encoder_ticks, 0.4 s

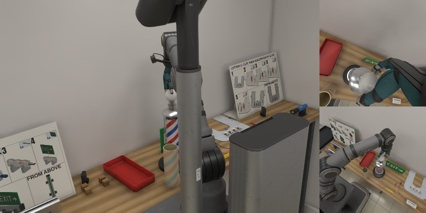R joints 18 25 -15 62 7 86 -4, 461 -196 338, -44 22 -87, 78 -39 -49, 66, tips 13 0 104, 18 79 106, 4 79 106. Torso joints 515. Base. Camera -574 607 831, 75 -54 -39, -60 -80 -6
2253,2333,1879,2753,2125,3028,1997,66,13,0,104,18,79,106,4,79,106,515,0,0,2048

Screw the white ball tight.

2326,2357,2008,2710,2146,3087,1342,66,13,0,104,17,79,106,4,79,106,515,0,0,2048
